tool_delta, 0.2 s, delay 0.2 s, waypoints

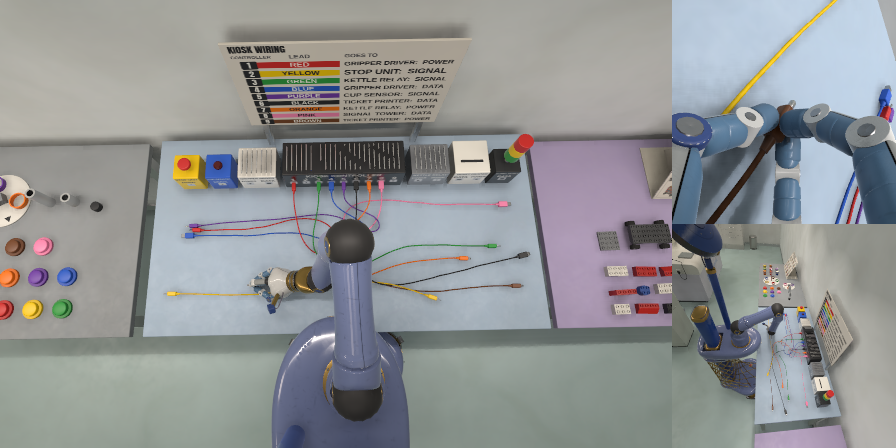R -248 1229 137, -81 59 0, -29 -40 87, 6, tips 0 -13 144, 5 3 141, -10 9 145. Base. Camera 1264, 0 97 26, 100 0 0

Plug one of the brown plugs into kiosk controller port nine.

R532549448487494508494t500513493i493495495m514487490 B500500500
